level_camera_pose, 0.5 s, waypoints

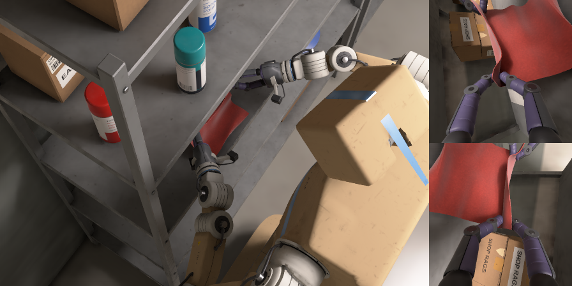R 44 1495 837, -94 33 -6, -33 -94 -2, 0, tips 0 -2 146, 0 8 146. L -55 1497 701, -25 34 91, 9 94 -33, 0, tips 0 7 146, 0 -8 148. Camera 2578, 0 91 40, 100 0 0
R511874459406533494467406498000t500500500i500500500 L486874425475534591509594467000t500500500i500500500

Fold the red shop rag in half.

R517859454402517489484401499000t500525484i500463475 L493859419479517596504598483000t500472483i500541471
